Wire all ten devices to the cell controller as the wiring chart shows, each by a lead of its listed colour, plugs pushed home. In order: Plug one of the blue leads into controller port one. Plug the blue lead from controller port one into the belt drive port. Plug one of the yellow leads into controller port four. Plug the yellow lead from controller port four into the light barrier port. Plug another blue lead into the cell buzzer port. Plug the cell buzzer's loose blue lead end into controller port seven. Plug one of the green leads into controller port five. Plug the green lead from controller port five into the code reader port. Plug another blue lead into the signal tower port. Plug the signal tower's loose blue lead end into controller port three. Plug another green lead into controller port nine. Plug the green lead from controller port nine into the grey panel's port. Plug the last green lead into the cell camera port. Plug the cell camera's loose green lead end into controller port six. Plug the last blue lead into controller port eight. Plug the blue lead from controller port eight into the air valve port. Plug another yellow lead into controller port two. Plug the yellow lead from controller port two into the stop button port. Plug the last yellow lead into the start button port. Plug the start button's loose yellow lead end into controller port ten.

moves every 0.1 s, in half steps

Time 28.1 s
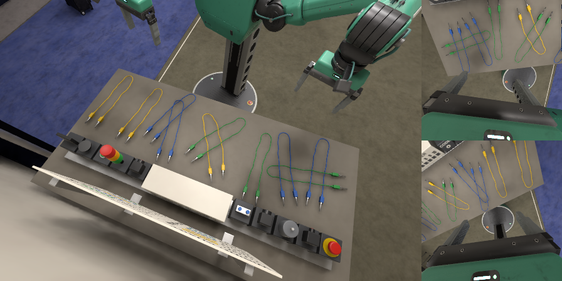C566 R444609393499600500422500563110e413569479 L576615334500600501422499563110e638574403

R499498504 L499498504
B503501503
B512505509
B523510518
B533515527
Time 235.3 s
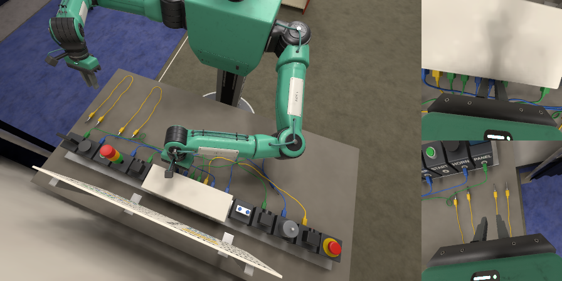C566 R378660381491597476407501537021e365626483 L467693301491597478407500537014e565651314

hold
hold
L502498501500500500500
hold
hold
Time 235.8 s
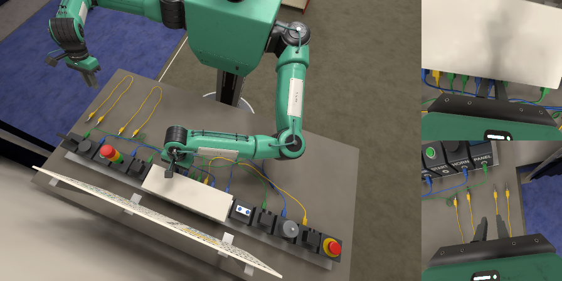C566 R378660381491597476407501537021e365626483 L467693301492597478407500537014e565651314

hold
L503498503
hold
hold
hold
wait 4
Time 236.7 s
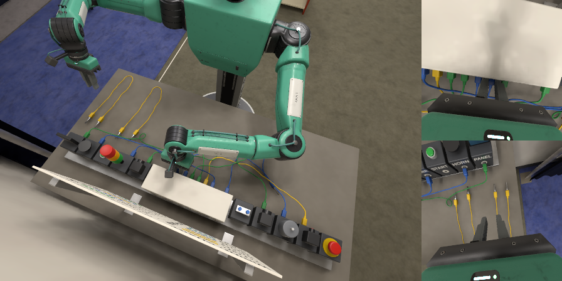C566 R378660381491597476407501537021e365626483 L467693301491597478407500537014e565651314

L503498503500500500510
L503498503500500500507
hold
L502498501
hold
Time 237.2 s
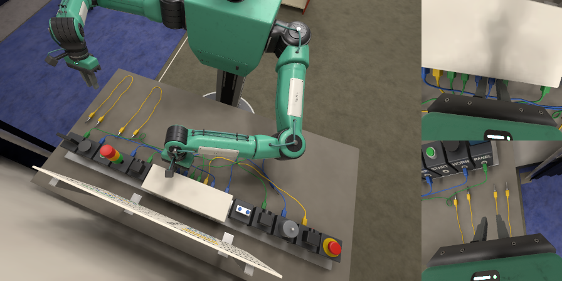C566 R379660381491597476407501537021e365626483 L467693301491597478407500537021e565651314

L501492498499500502500
L501482496497500503500
L504462501
L508446509
L522444509500496500500
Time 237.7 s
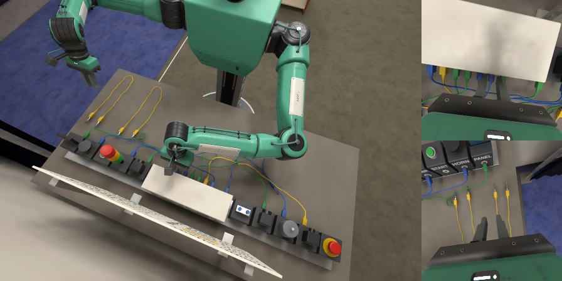C566 R379660381491597476407501537021e365626483 L468686302490597476407499538021e566648313

L542450505500488500500
L576468496500480500500
L605486491500472500500e583498496
L626498486500466500500e600502501
L635502483500464500500e610504509
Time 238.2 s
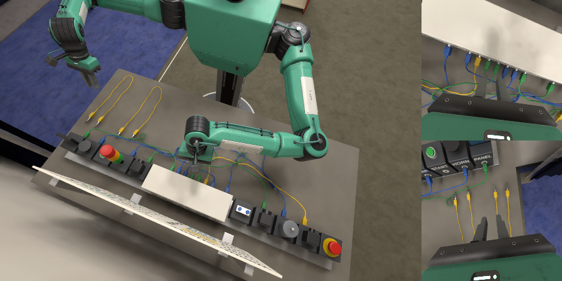C566 R379660381491597476407501537021e365626483 L490679300495597474402499518021e584646312

L637506483502462499500
L637506483502462499500
L639506482500460500500
L639506482500462500500
L637506482501462498500e607488541
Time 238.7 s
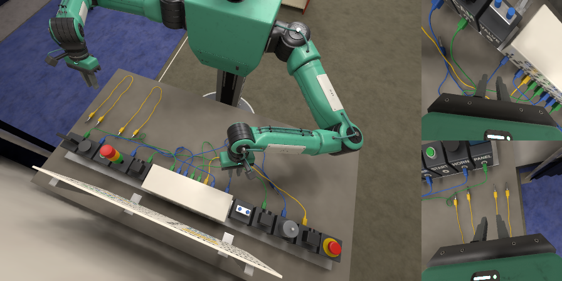C566 R379660381491597476407501537021e365626483 L526681295504597475402499482021e615647320

L635506483501462498500
L632504484500462500500
L628508485500464500500
L604516488501472498500
L574524491501480498500
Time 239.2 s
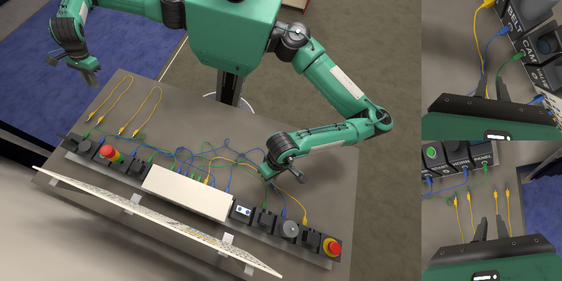C566 R379659381491597476407501537021e365626483 L560684290512597478413500451021e640644334

L540524493500488500500
L515520498
L504510501
L501502502
hold
hold
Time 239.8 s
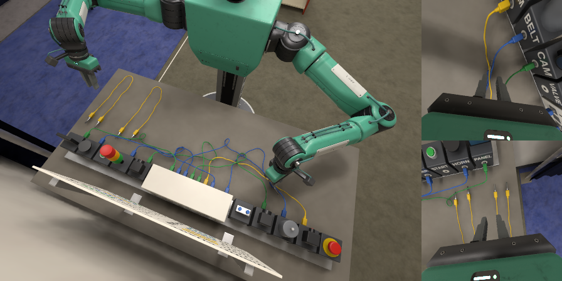C566 R379659381491597476407501537021e365626483 L565688289513597478415500447021e644644337

hold
hold
hold
L499498502
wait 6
L521504500501502498507
L542510500501506498500
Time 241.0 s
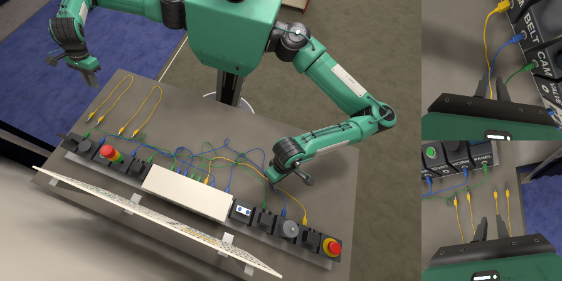C566 R379660381491597476407501537021e365626483 L566689289514597478415500447026e644644338

L563522499500510500500
L574532498500512500500
L553542497e535488536
L523548499
L497538495500502500500
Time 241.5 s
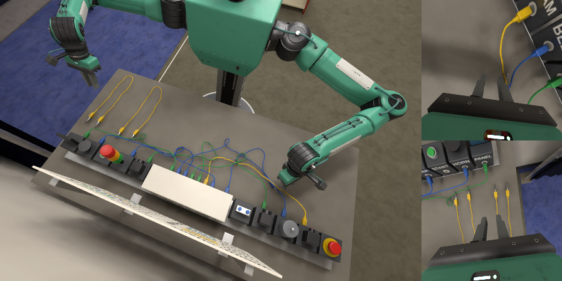C566 R379659381491597476407501537021e365626483 L580698288512597478412501453028e654642347

L483524493
L472510487
L467502484
L465498483
L469500486
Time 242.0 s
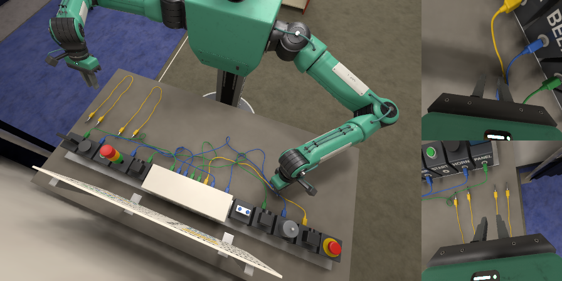C566 R379659381491597476407501537021e365626483 L573702284512597478411501454028e648646341

L475508499
L484512512
L487510523
L487504529
L487502528
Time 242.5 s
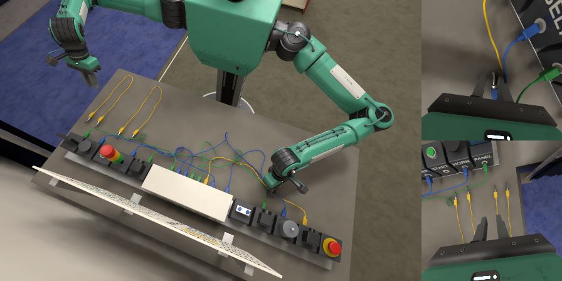C566 R379659381491597476407501537021e365626483 L567704287512597478411501454028e645648339

L492500520
L496500511
hold
hold
L499498502
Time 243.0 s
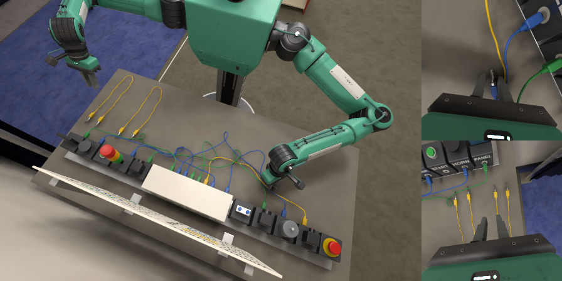C566 R379659381491597476407501537021e365626483 L566704290512597478411501454028e645648340

L499498502500496500497
L499498502499482502500
L498498499498468501500
L495498503498462499500
L491498508500464500500e478506483
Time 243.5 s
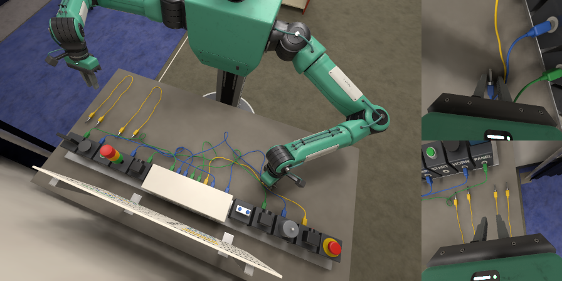C566 R379659381491597476407501537021e365626483 L565704290517596480422500437025e643650338

L485498514500476500500
L483498520
L484500518
L490500514
L496498507
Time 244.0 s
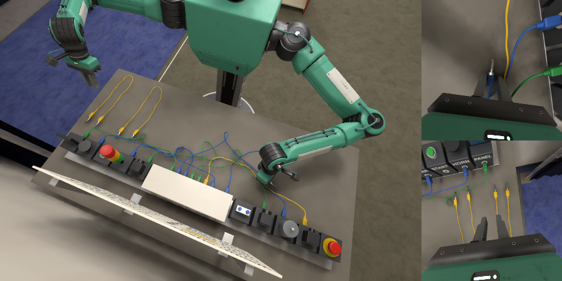C566 R379659381491597476407501537021e365626483 L561704294519596481429500429025e639651335

hold
hold
hold
L502500501500500500475
hold
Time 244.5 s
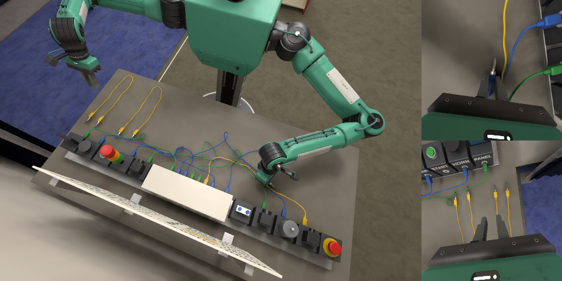C566 R379659381491597476407501537021e365626483 L561704294519596481429500429014e639651335

hold
hold
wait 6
L499498504499500502500
L496492507
L492480512
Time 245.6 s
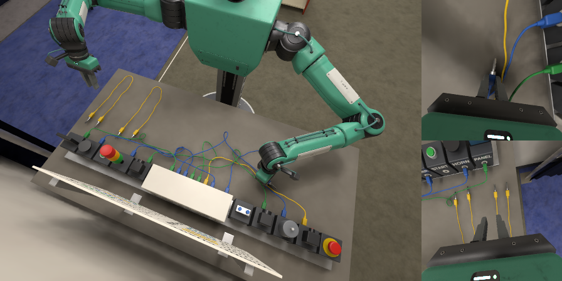C566 R379659381491597476407501537021e365626483 L561704294518597481429500429014e639651335

L489464515
L490442512502502501500
L493424508
L494420505500508500500
L490428499500520500500e491472487
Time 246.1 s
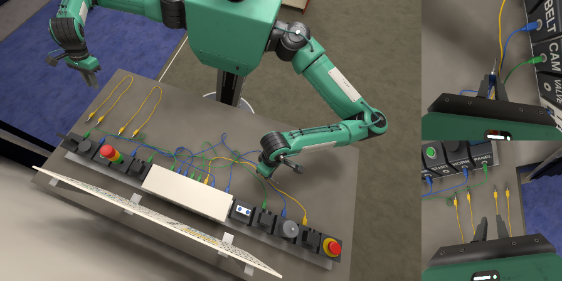C566 R379659381491597476407501537021e365626483 L558688297517597481427500432014e638647333

L479450494500540500500e491476487
L467474492500558500500
L461492492500572500500
L457502491498580499500
L455506488498582499500
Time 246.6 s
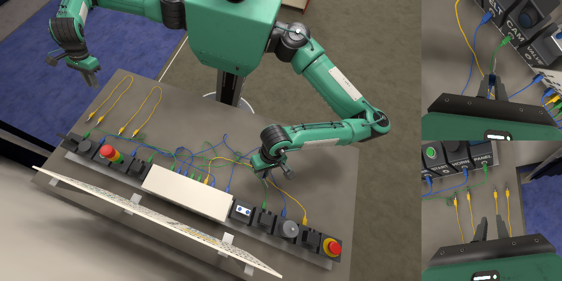C566 R379659381491597476407501537021e365626483 L549682294505597475402500481014e636644331

L456506486500578500500
L461514484499566502500
L467526479499552502500e489506495
L475538473500532500500
L482542469500514500500
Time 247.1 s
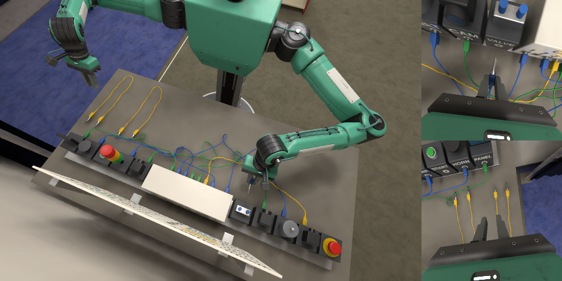C566 R379659381491597476407501537021e365626483 L539688289491597476406500535014e633646329

L491536476
L496520486498502501500
L499508496
hold
hold
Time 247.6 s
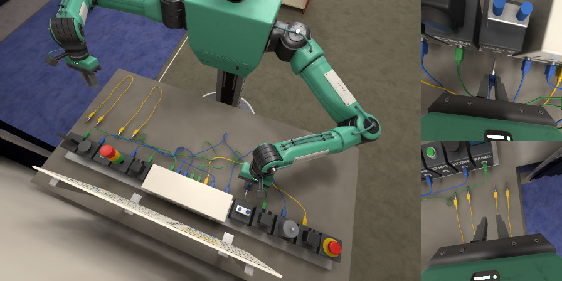C566 R379660381491597476407501537021e365626483 L537693285490597476407500537014e631649328

hold
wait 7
L499498498501500498500
L498500493
L497502489
L496500486
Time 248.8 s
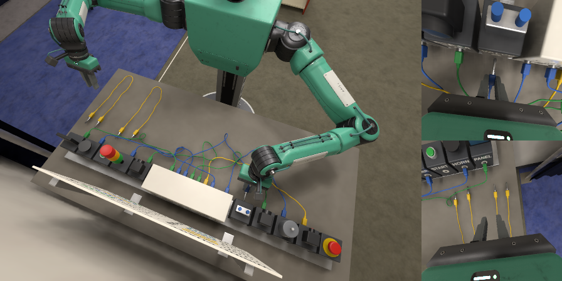C566 R379660381491597476407501537021e365626483 L536694283491597476407500537014e630649328

L494498486
L494498486
hold
hold
hold
L500498494
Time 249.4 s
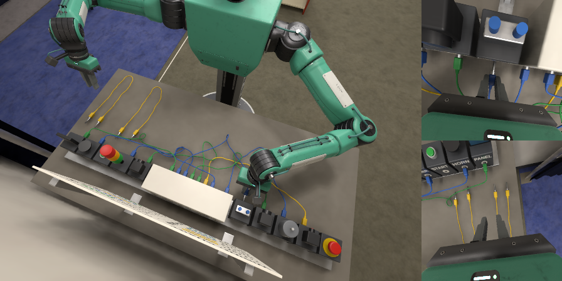C566 R379660381491597476407501537021e365626483 L535694281491597476407500537014e628649326

L496498484
L493498481
L494498479
L494498479
L492498477
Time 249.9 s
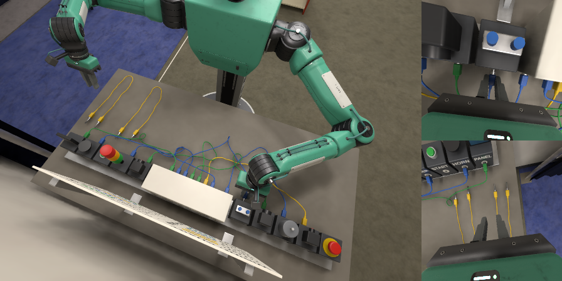C566 R379659381491597476407501537021e365626483 L534694277491597478407500537014e625649325

L493498475
L492498477
L495498484
L496498484
L499498489
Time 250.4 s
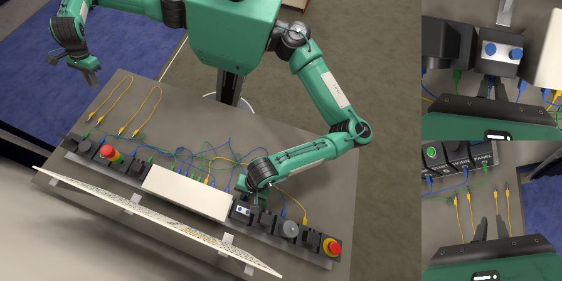C566 R379659381491597476407501537021e365626483 L533694275492597478407500537014e623650324

L501498496
hold
hold
hold
L502498501500500500500
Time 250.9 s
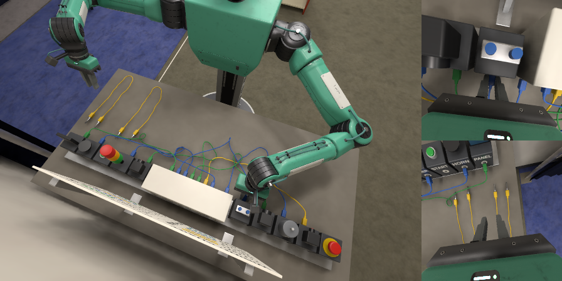C566 R379659381491597476407501537021e365626483 L533694275491597477407500537014e623650324

hold
hold
hold
L501498502
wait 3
R510506488 L503498503500500500510
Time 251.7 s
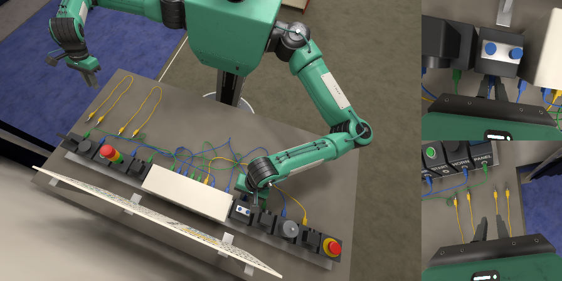C566 R379660381491597476407501537021e365626483 L533694275491597477407500537014e624650324

R519520472499502502500 L503498503500500500507
R531540447499504502500 L502498501
R544556426500508500500
R552568413500510500500
R554572412500510500500 L502498501
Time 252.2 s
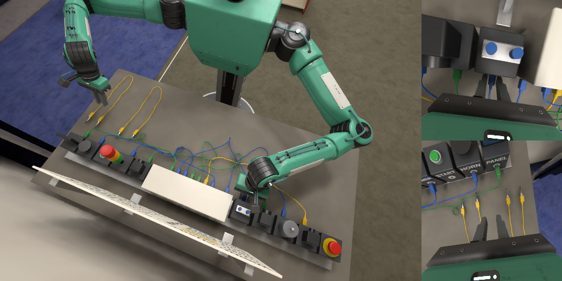C566 R387672365489597477409500542021e362626465 L533694275491597477407500537021e624650324

R547570429500508500500 L502490501499500502500
R532560451498506499500e502512432 L500480500498500501500
R518544474 L502464507
R507524492 L505452512
L510446514
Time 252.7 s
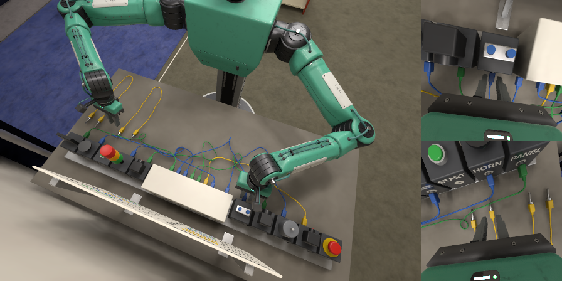C566 R395686352488597477411500546021e362629449 L534687276491597476407500537021e624647324

R501500502 L521444515500504500500
L545450516500510500500
L569460519500514500500
L586468518499518502500
L586476518500520500500
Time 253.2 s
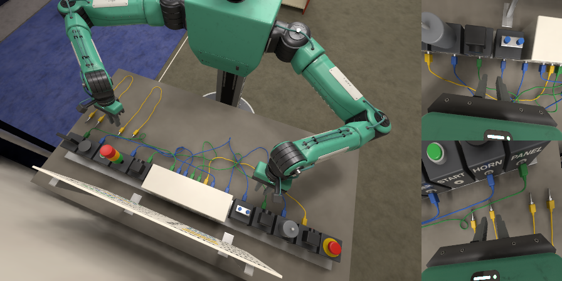C566 R395687352489597477411501546021e362629449 L547675280488597477411500546021e637642331

L569482515500516500500
L541490510
L517496505502504501500
L506498502
hold
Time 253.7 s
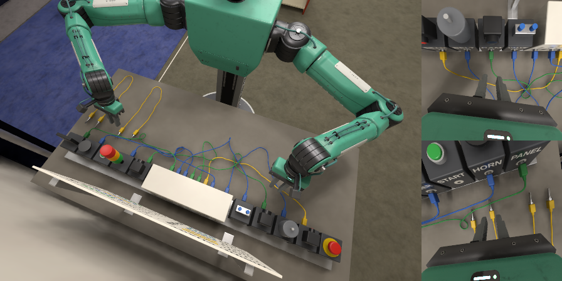C566 R395687352489597477411500546021e362629449 L558673281486597479416499554021e645640338

hold
R501510502501500502507
R501524502
R500540500
R501552498
